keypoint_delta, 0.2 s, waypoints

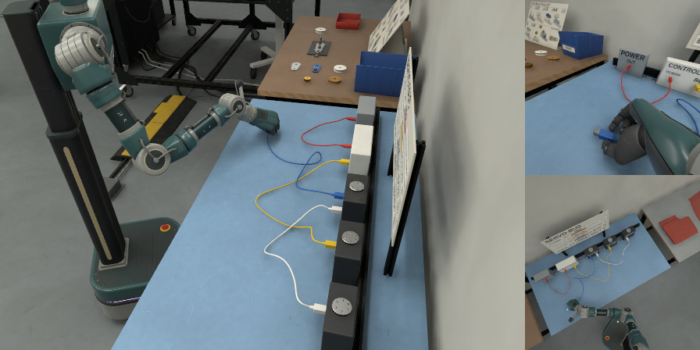R 0 829 1309, 8 87 48, 100 -6 -6, 10, tips 16 29 124, 15 64 125, 7 44 74, -10 40 66, -22 39 59. Base. Camera 845, -2 63 78, 100 3 0

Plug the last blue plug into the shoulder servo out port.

R499501501504500500495500500t499503500i500495500m500500500r500500499l500500500 B500500500
